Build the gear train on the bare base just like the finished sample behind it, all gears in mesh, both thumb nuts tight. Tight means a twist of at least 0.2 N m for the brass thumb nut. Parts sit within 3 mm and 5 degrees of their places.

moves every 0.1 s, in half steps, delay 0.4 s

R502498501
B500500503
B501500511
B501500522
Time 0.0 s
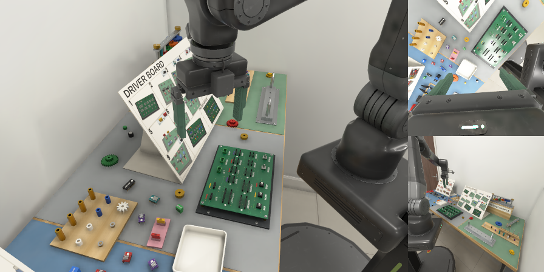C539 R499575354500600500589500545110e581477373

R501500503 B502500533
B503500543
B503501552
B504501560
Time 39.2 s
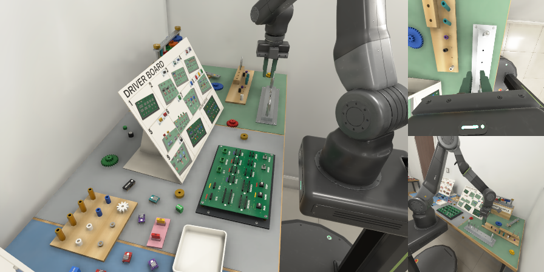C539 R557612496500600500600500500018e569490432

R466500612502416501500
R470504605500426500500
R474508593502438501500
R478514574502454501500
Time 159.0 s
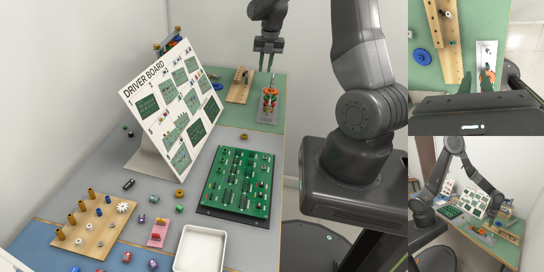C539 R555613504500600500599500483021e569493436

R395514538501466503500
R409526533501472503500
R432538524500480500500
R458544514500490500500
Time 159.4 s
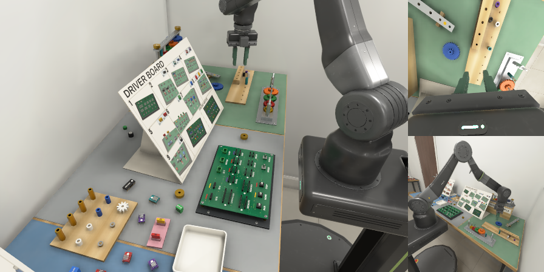C539 R531611513501600500599500513032e557500440

R478544506
R492536502
R498524499502500501500
R501514498
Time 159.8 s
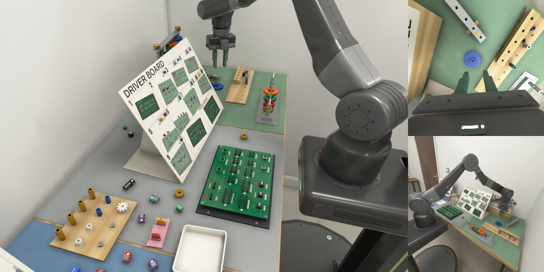C539 R513618520501600499595500531032e546511446

R502506496
hold
hold
R501498498
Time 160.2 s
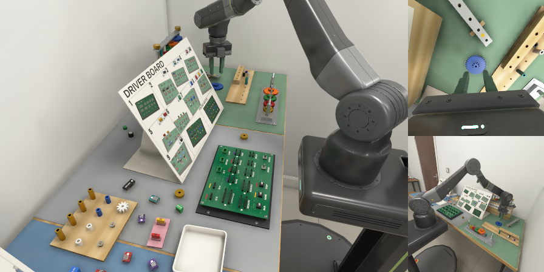C539 R510626521500600500595500531032e542517449

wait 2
R503514499500496500500
R503530499500492500500
R500542500500490500500
R501544498500492500500
R501538498
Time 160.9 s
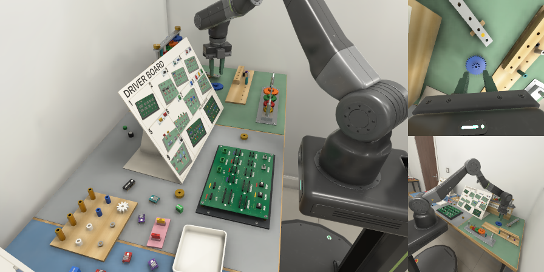C539 R511627521500600500595500533032e542517450

R501528498502498501500
R501516498
R502508496
hold
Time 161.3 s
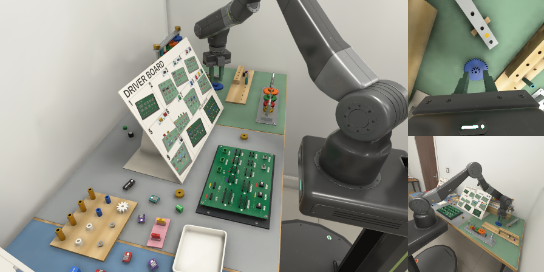C539 R511637521500600500593500537032e540522453

R501500498
hold
R501498498
hold
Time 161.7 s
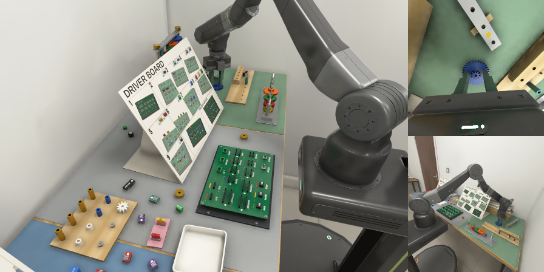C539 R511639521500600500592500538032e540524453

hold
hold
R501498498500500500467
hold
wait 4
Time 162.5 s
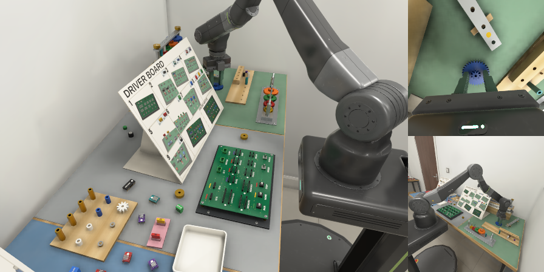C539 R511640521500600500593500538032e540524453

R501488498
R501470498
R502444496
R502420496
R507410495
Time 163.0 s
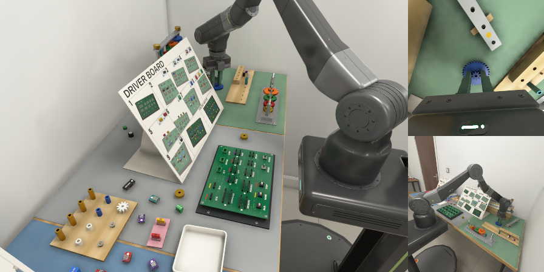C539 R511639521500600500593500538022e540523453

R518414492
R538426484500506500500
R562438474500514500500
R587454466498524499500
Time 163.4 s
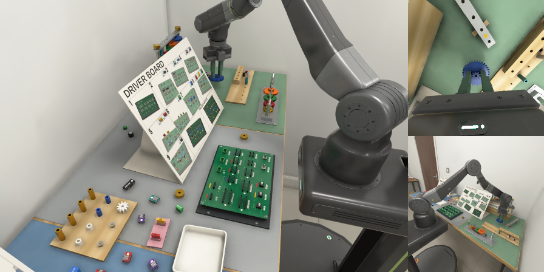C539 R511624520500600500593500538022e543515449

R604470459498532499500
R614484455500536500500
R617492452500538500500
R611498456500538500500
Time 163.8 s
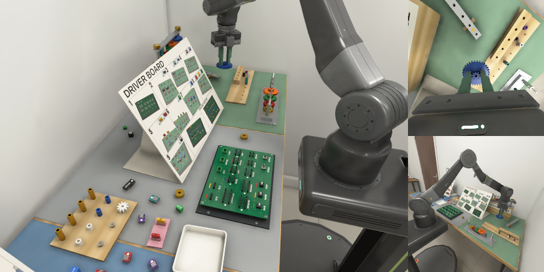C539 R521612517500600501595500531022e549507444

R602504460498534499500
R588508464499526497500
R574514470501520498500
R556522476500516500500
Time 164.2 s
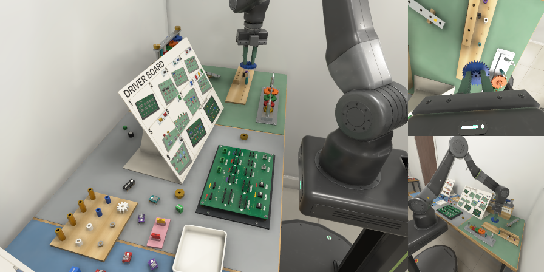C539 R545609508499600500600501504022e563495437

R538526484500512500500
R522528489
R510524494500502500500
R504516497500502500500
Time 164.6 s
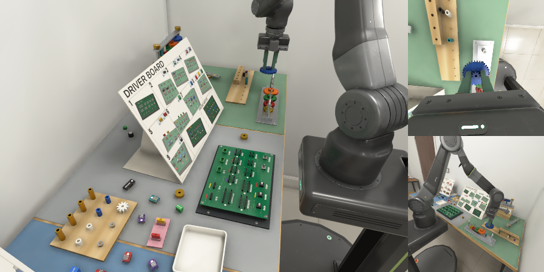C539 R564612500499600500599501484022e573490433

R501510498
hold
hold
hold
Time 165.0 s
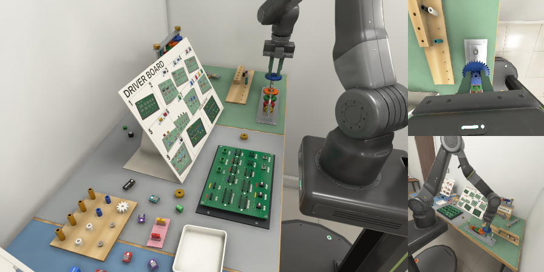C539 R567618499500600500598500481022e573492436

R500500500
R500502500
R500504500
R499506497
R499508497
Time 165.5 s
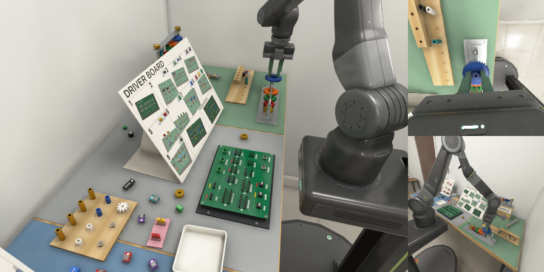C539 R567619499500600500598500481022e573492436

R501510498
R501510498
R501510498
R499510497
